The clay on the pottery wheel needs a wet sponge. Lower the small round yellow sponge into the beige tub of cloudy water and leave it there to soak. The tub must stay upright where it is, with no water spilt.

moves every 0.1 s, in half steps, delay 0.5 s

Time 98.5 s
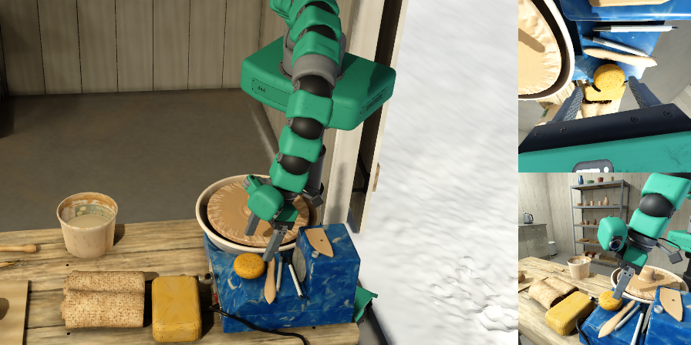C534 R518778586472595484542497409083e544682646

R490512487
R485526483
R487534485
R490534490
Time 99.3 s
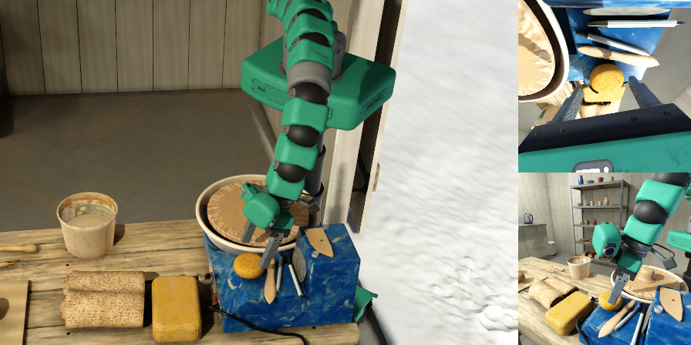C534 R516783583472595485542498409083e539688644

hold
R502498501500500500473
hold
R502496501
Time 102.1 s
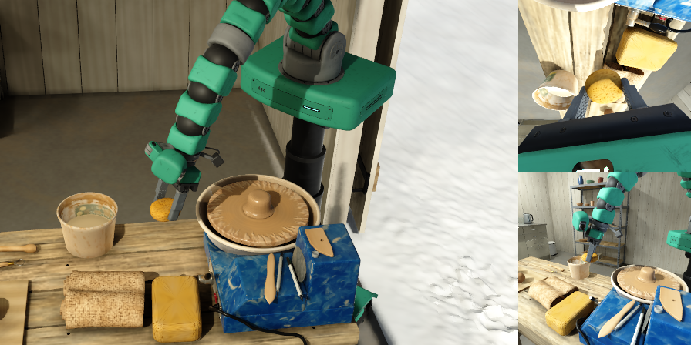C534 R460774611476595481558498418057e503671660

R410512551499490502500
R416520549502494501500
R426528544502496501500
R452530526500498503500
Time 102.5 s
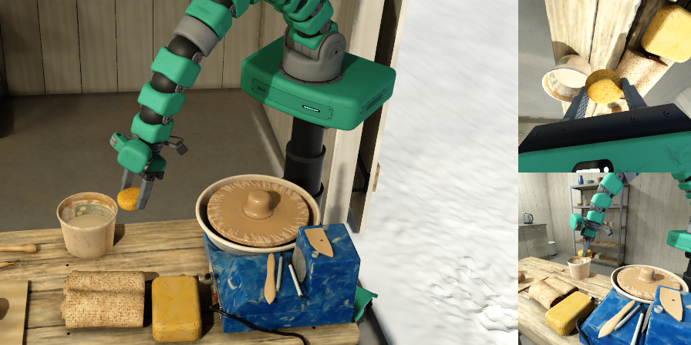C534 R440777622477595480563499422057e485673668

R475526516
R495516504
hold
R502496501
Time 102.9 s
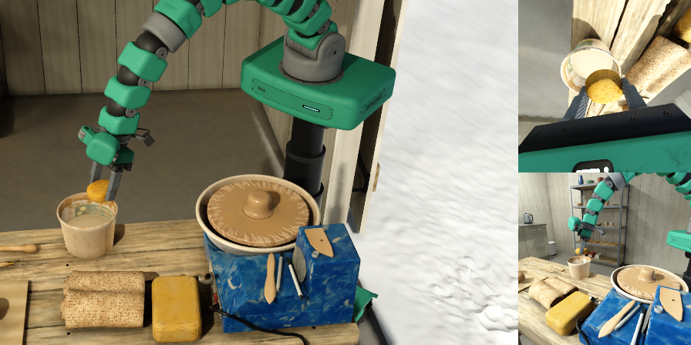C534 R422782632478595479567499426057e470679676

hold
R502498501
R498510499
R496524499
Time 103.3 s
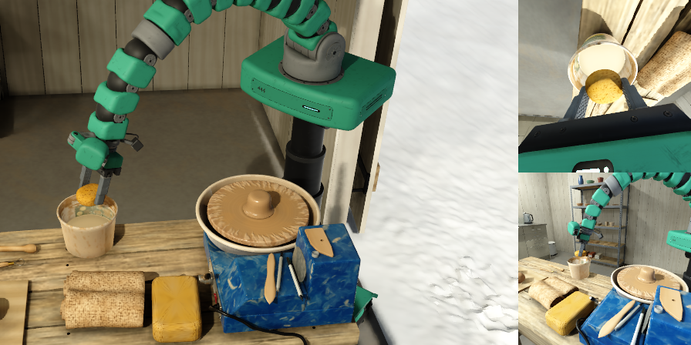C534 R419786634477595479567500426057e467682677

R493542499
R491554498
R492560497
R494560495
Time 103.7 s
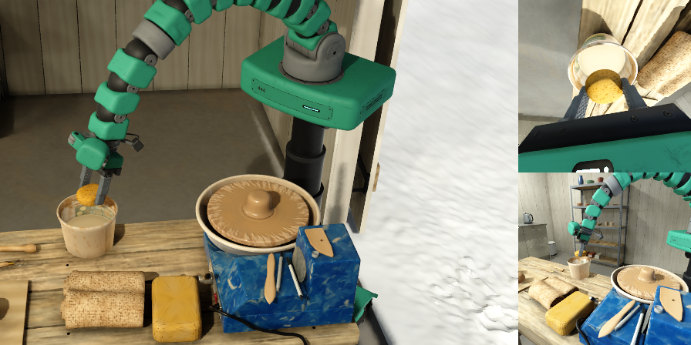C534 R419787634477595479567500426057e467683677

R495548496
R494530495
R495518496
R498516499
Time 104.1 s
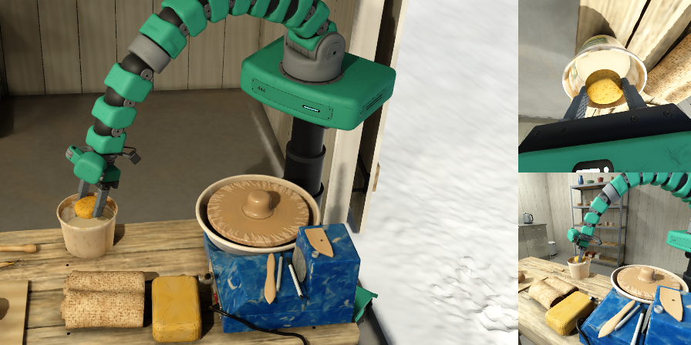C534 R417798633478595480567500426057e464693675

R500508500
hold
hold
hold
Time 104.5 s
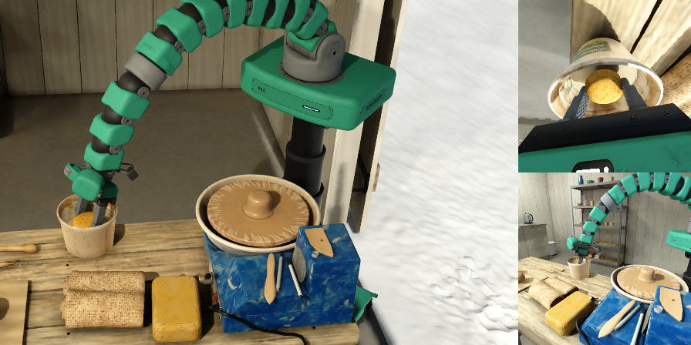C534 R415807632477595479567500426057e462701673

R502496501500500500518
hold
hold
hold
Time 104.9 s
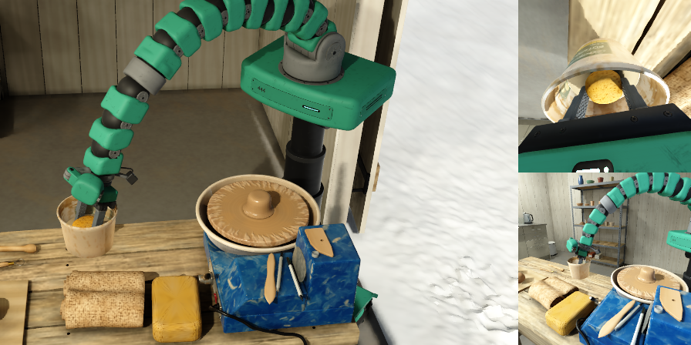C534 R415809631477595479567500426057e462703673

R502486504
R504470505
R508444509
R513420510
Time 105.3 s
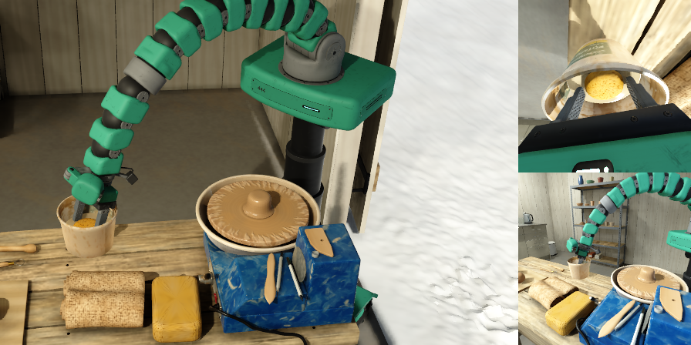C534 R415809631477595479567500426075e462703673

R514398511500502500505
R516388515
R518390516501500498515
R518392516
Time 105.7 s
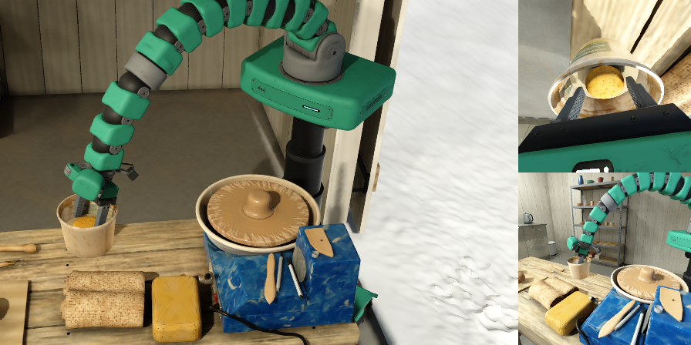C534 R416803633477595479567500426075e463697674

R513408513501500498505
R510432510
R505458504
R503478502
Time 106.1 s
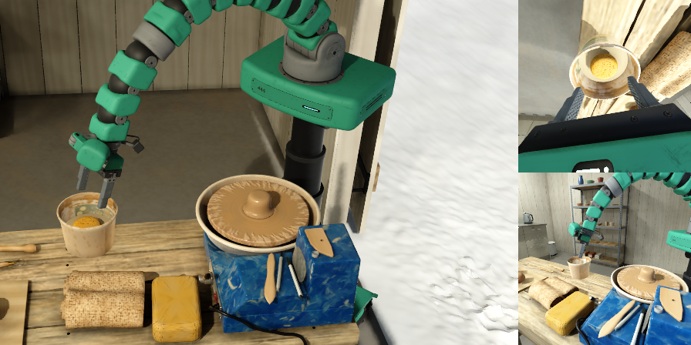C534 R420782636477595479567500426090e468678679

hold
hold
hold
hold
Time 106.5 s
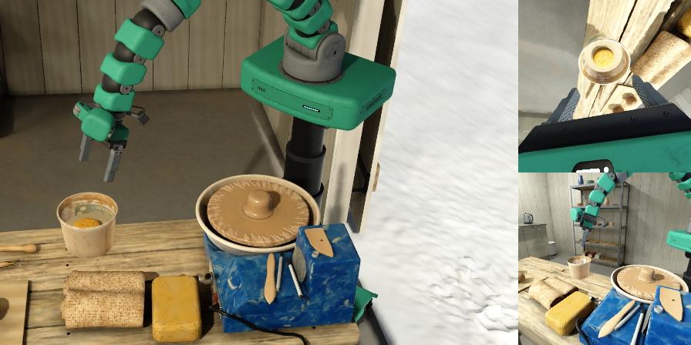C534 R422767638477595479567500426095e472667682

hold
hold
hold
hold
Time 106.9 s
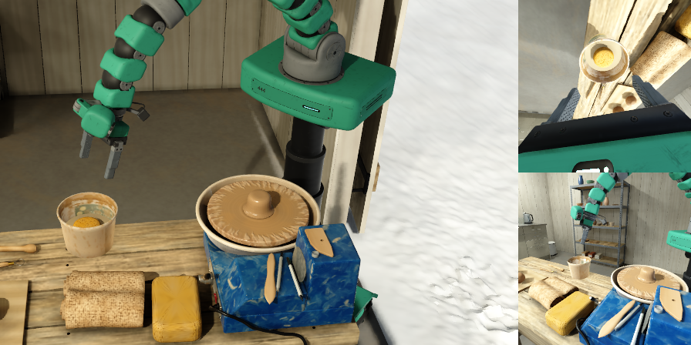C534 R422767638477595479567500426095e472667682

hold
hold
hold
hold
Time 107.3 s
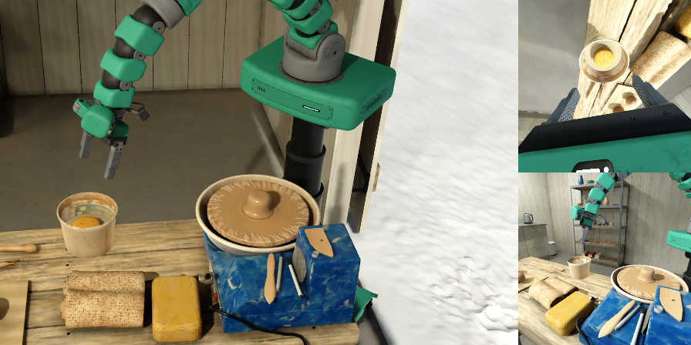C534 R422767638477595479567500426095e472667682

hold
hold
hold
hold
